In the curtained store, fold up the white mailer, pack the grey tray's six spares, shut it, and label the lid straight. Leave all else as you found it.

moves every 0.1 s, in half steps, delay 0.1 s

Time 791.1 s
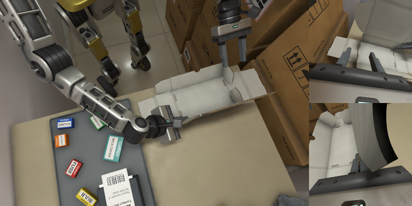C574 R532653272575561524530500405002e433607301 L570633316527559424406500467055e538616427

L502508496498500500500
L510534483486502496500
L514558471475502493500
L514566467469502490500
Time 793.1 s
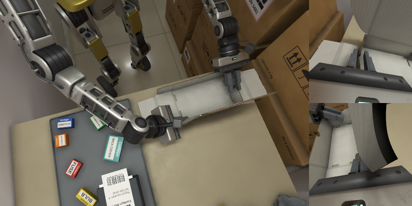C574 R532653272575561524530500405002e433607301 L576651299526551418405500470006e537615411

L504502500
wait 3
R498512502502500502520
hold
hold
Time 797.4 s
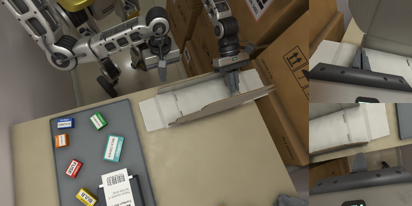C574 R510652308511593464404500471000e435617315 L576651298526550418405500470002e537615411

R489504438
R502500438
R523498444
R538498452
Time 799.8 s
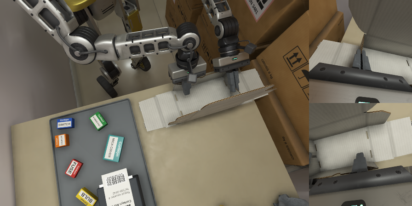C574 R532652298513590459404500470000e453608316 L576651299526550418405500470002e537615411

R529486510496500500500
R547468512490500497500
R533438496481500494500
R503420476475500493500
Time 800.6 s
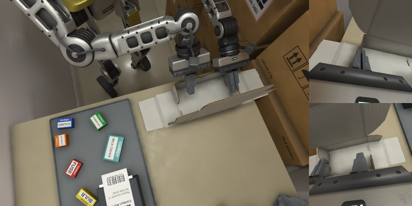C574 R530636290519577439404500470000e452606313 L576651299526550418405500470002e537615411

R428510433484500496500e418512460
R442514428486500496500e431506467
R475514420488500497500e463494475
R508516414492502499500e498486484
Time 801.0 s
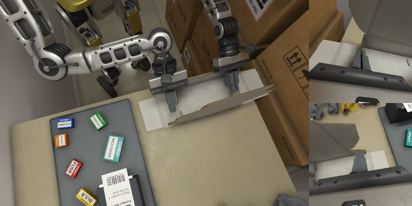C574 R517638275522569431405500470000e435608303 L576651299526550418405500470002e537615411

R524518416494502499500e515482490
R523526430494500497500
R513542461
R503552492502500500500
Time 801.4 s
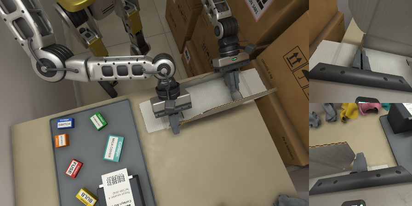C574 R521643258522566428404500471000e436606301 L576651298527550418405500469002e537615411

R489540523514500504500
R479520540525498507500
R483510544531498510500
R497510544531500510500
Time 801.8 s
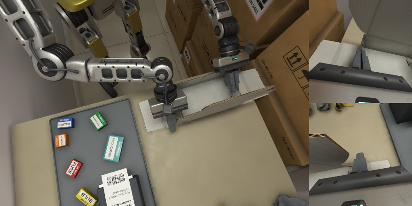C574 R518650264520575437405500470000e435608303 L576651299526550418405500470002e537615411

R516508552527500509500
R527506558523500507500e539492513
R535502557514500504500e542494517
R540500551e542496521
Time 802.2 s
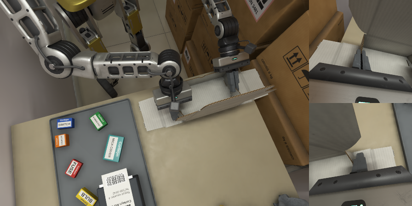C574 R521652275515586452404500470000e440607305 L576651299526550417405500470002e537615411

R548502534
R559500511
R562500489
R556498475
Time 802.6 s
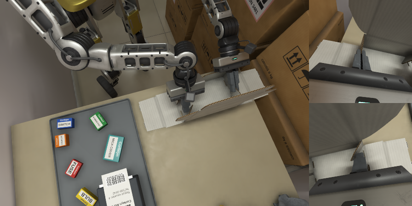C574 R532652280514587452404500470000e450605309 L576651299526550418405500470002e537615411

R535498478
R517498496
R521488523
R531470544496500500500
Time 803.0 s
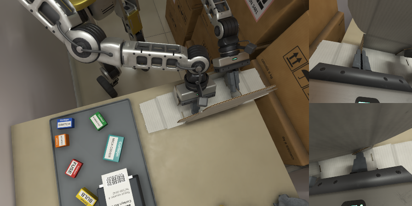C574 R539652278515587453404500470000e459599312 L576651299527550418405500469002e537615411

R515440544490500497500
R480418534484500496500
R446430532479500493500e447528469
R427454535475500493500
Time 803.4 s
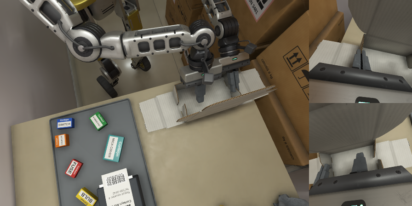C574 R539638287517582445405500470000e459600313 L576651299526550418405500470002e537615411

R413482540473502493500
R404496541471502492500
R400500542469502492500
R409498539471500492500e433526492
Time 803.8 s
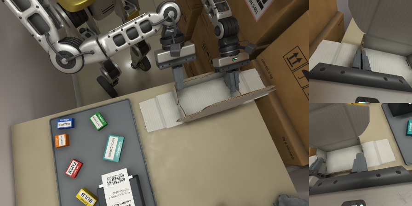C574 R520633295522568430405500470000e444608309 L576651299526550418405500470002e537615411

R443498525482500496500e461512493
R477500507
R496502500
hold
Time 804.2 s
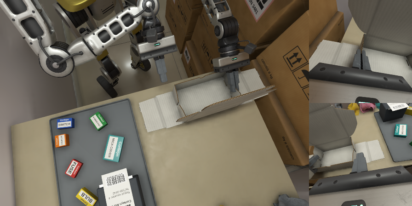C574 R510633300524559423405500470000e435612307 L576651299526550418405500470002e537615411

R498506500498500500500 L500498500
R491526505486500496500 L502482500
R484550514475500493500 L502460498
R478560517469500490500 L502446498
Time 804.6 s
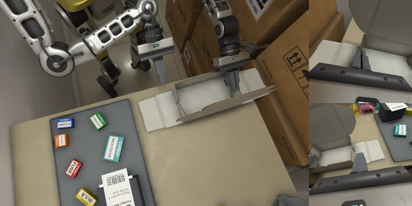C574 R509637300525553419405500470000e434613308 L576649299526551418405500470002e537615411

R478560515469500490500e485518522 L500452500
R483562508469500490500e493516521 L500470500
R493560495473498493500
R504546470482498496500
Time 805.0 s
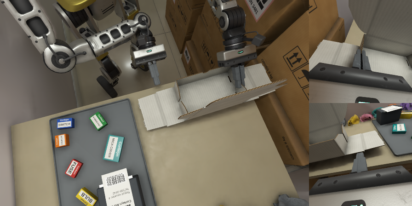C574 R505650303528531409405500470000e431617313 L576641299526551418405500470002e539614412

R515528447490500497500
R520512436 L500500500
R519502440500500498500
R513484463508504487500
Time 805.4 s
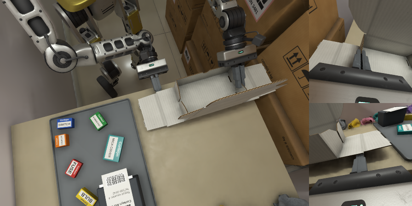C574 R509655292529524407405500470000e432617313 L576641299526551418405500470002e539614412

R506468487513508473514e496490485 L500502500
R504464499518510470506 L500512502
R508470501520510470507 L500522502
R510478503520512470500 L500528500
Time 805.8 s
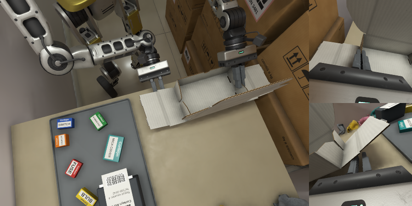C574 R510649289528529409405520477001e431615310 L577642299525551417405497469003e539613412

R510484503520512470506 L500530500
R510488501522512470500 L502528500
R510488499522512470509 L498530502
R510490499522514472500e504502502 L498526500
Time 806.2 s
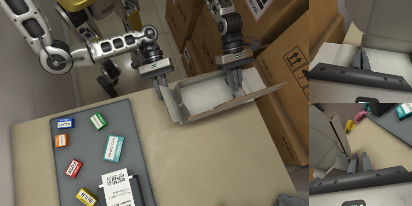C574 R512646289527537411410543490022e430616312 L577647298526551418405498469003e538614412

R512490499522514472513e508500503 L498524500
R514490498521514474500 L498514500
R512492497521516474512
R512494497521516474500
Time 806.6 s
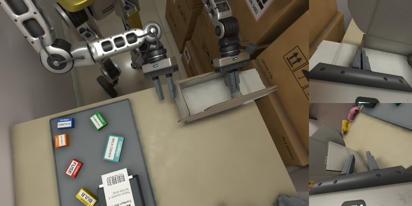C574 R514644288526546415420560508046e431617313 L577651298526550417405500470003e537615411

R514492498521516474512
R515490496521518476500
R517490494521518476511
R519492494521520476500e521498509
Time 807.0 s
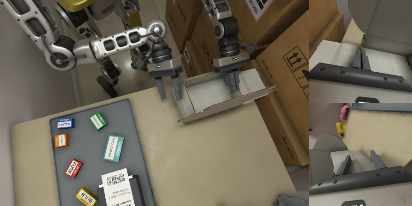C574 R517642288525554420435571528069e433618316 L577651298526550417405500470002e537615411

R521492493521520476510
R525492493521520478500
R525492493519516480503
R523496497508502497500
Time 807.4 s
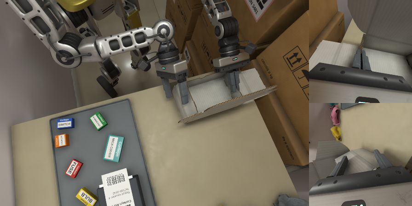C574 R522640286523562425453574548082e438617318 L577651298526550418405500469002e537615411

R518500498498486516500
R516502498493478525500
R516504498493476527500
R514506498493476527500
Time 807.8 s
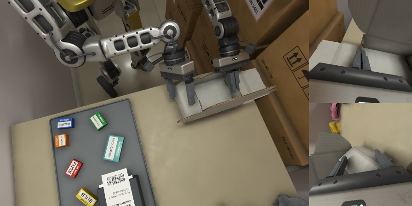C574 R526640286523564427442569542082e442615318 L577651298526550418405500469002e537615411

R514508500493476527495
R512510499493476527500e510484483
R510510497493476525497
R509510495493478525500
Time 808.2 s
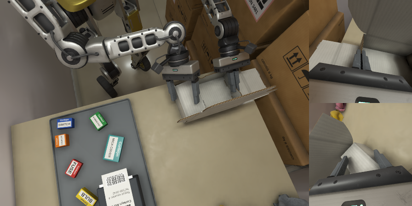C574 R529642285523564427423558526074e445612315 L577651298526550418405500469002e537615411

R508510497493478527496
R506510497493476527500
R507510495493476525497
R505510495493478525500
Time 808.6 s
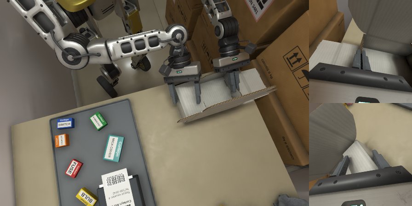C574 R530644285523564427410542509067e446610313 L577651298526550418405500469002e537615411

R504508497493478527497
R505508495493478527500
R503508494493478525497
R501508494493478525500
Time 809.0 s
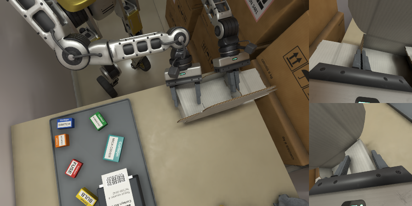C574 R531645284523564427403524491061e448608311 L577651298526550418405500469002e537615411

R501508494493478525497
R500510496493476527500
R501508494493478525484e504486486
R500510486496486516500
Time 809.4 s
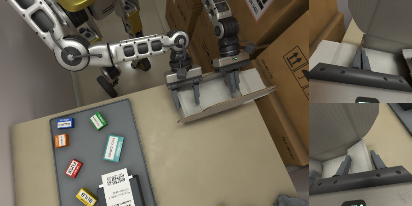C574 R531647283523564427404504473045e448606309 L577651298526550418405500469002e537615411

R499512478500496504480
R491514473
R493514479500498502497
R490516483497492510500
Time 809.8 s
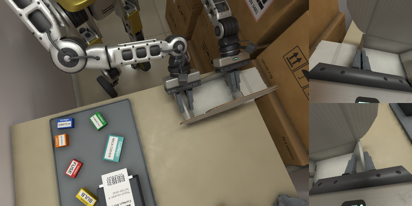C574 R530649279524565427405500469022e447605307 L577651299527550418405500468003e537615411

R493514491494486519500
R495512495491482523500
R495516495493482523490
R491518495498492514490
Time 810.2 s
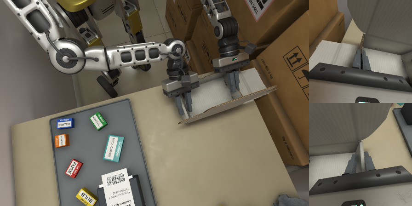C574 R530650278525563427410488459023e446604305 L577651298527550418405500469003e537615411

R488518497501502506490
R486518496504508499490
R486520496505514495490
R488520497505516493490
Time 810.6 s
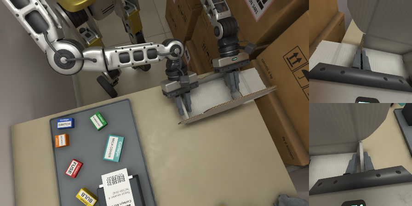C574 R530650278526563427409491459019e445604305 L576651298527550418405500468003e536615411

R490520497507518491490
R490520497507518491491
R492520497505516491492
R492520497504512497493
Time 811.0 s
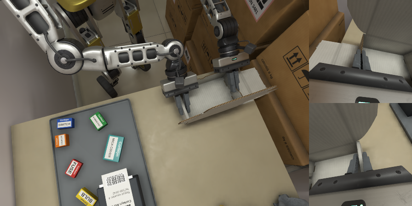C574 R529650278525563427405503469014e445606306 L576651298527550418405500468003e536615411

R494520499504508500493e506498503
R494520499501506504494
R496518500501504504494
hold
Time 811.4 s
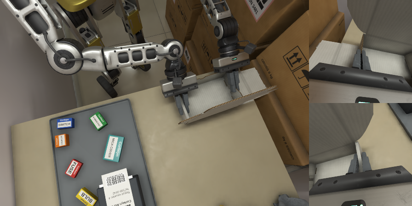C574 R529650278525563427404505471011e445606306 L576651298527550418405500469003e536615411

R496518500
hold
hold
hold
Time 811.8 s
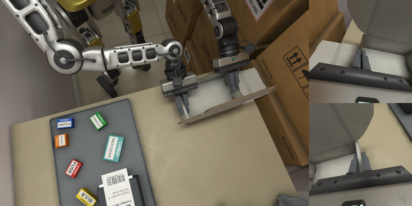C574 R529650277526563427405504471010e444606306 L577651298527550418405500469003e536615411

R500518498501498510506
R502518496498490518515
R505516495497486522504
R509502495494484519495
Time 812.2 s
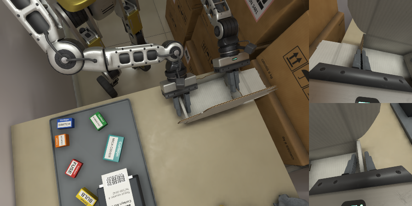C574 R529652277524564427406496465025e445605306 L577651298527550418405500469003e537615411

R508498497494482519500
R506500497494482517490
R504500499497490508490
R500502500500500500490
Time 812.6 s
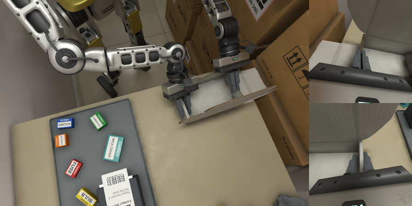C574 R530652276525564428413483455015e447603305 L577651299527550418405500469003e537615411

R500502502503508490493
R502502502504512486493
R502502502504514484494
R502502502506514485495
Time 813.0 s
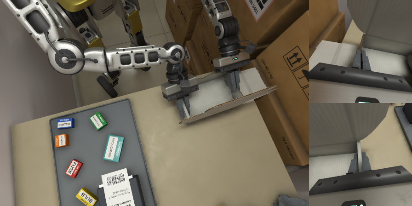C574 R530652276525564428408491461010e446604305 L577651299527550418405500469003e537615411

R502502502506512485495
R502502502504512484495
hold
hold
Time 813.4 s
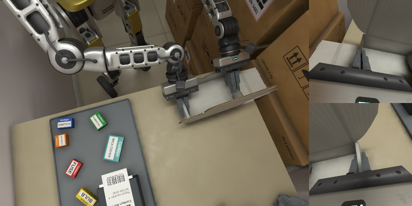C574 R530652276525564428405501468008e445605306 L577651299527550418405500469003e537615411

hold
R504504500500500500515
R504506500500498502500
R500512500498498502490
R498518500498498502490
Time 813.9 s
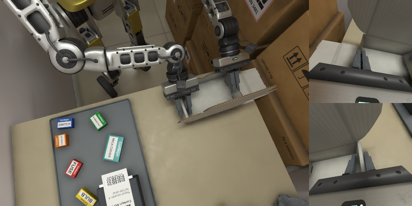C574 R530652277525565428406500467023e446605307 L577651299527550418405500469003e537615411

R498518500497492510500
R498518500496486518500 L498504498502502500531
R498526500493482521500e505492495
R498532498493482521500e504494497
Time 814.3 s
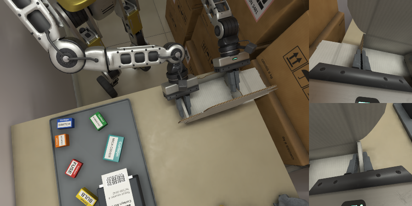C574 R530652276525564427407494463017e446605307 L577651299527550418405500469007e537615411

R498534498496486516500
R496532498 L502496498
R496524500502500498500 L500474518504498502500
R496516500505508489505 L495450542509496505500
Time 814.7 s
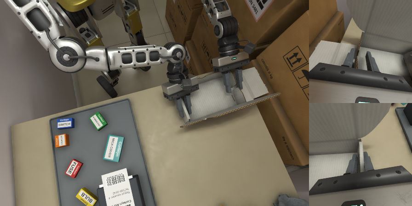C574 R530653277525564427410487458019e447603306 L576651299526551418405500470034e537615411

R496508501504514484500 L493436554513496506500
R496500501504516484500 L492436551514496504500
R496500501501512490500 L496460532
R498500502499506496500 L499486512
